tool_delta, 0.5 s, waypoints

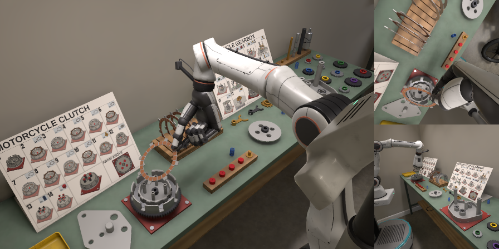R -35 682 745, -60 57 -56, 56 80 22, 0, tips 21 59 176, 23 76 178, 9 64 89, -14 60 80, -31 59 72. Base. Camera 1727, -1 63 78, 100 1 0

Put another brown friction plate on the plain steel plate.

R490541548540492501501t504529487i506471486m500500500r500500499l501500500 B500500500
